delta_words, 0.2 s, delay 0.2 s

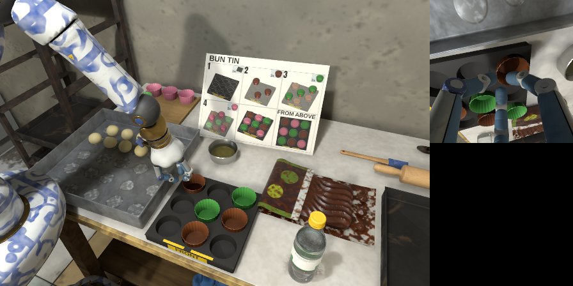R -115 617 593, 22 97 12, 84 -25 48, 15, tips 0 -16 146, 14 8 147, -13 8 146. Base. Camera 706, -2 64 77, 100 3 0

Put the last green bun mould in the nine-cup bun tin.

R left 43 away 95 tipaway 1 ccw 6 tipright 1 open 1t500500500i500499499m500500500 B500500500
